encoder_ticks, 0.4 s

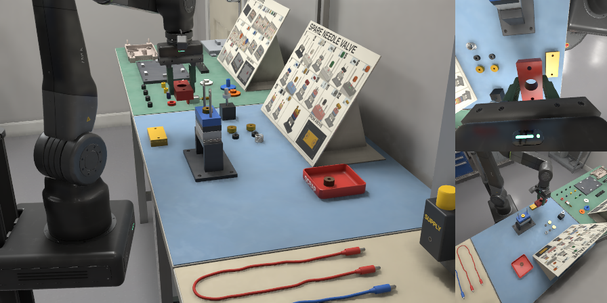R joints -59 9 97 0 73 -43, 300 270 140, 0 1 -100, -98 -20 -1, 44. Torso joints 380. Base. Camera 363 -1150 598, 3 91 -41, 100 -4 -1
1380,2155,3151,2048,2882,1561,44,380,0,0,2048

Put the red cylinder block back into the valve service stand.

1429,2094,3057,2048,3037,1511,37,380,0,0,2048
